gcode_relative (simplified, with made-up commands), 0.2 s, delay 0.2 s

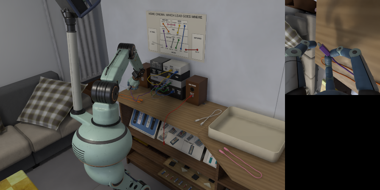R 524 425 36, 2 52 -86, -33 -81 -49, 34, tips 0 -54 145, 8 -4 132, -6 -9 129. Base. Camera -691 -986 923, 62 64 -45, 69 -72 -7

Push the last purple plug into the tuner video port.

G91 G1 X-2.8 Y-4.9 Z-8.9 A-6.8 B0.2 C1.6 S44.2
